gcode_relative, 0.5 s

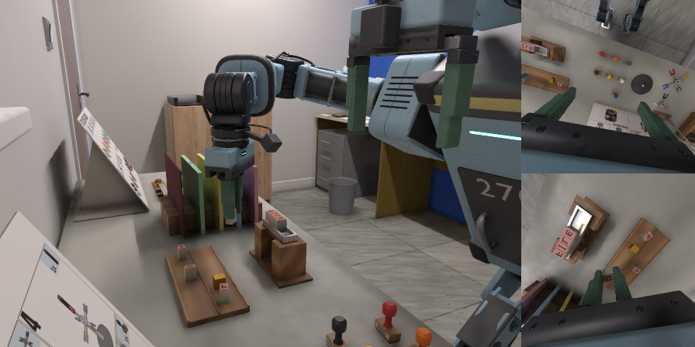R 491 -315 128, 0 -1 -100, 74 67 0, 19. L 432 -6 312, 0 0 -100, 0 100 0, 110. Base. Camera 735 265 365, -45 -86 -26, -89 46 -1

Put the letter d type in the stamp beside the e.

T1 G91 G1 X-34.0 Y20.2 Z4.8 A0.2 B0.0 C-19.3 S0.0
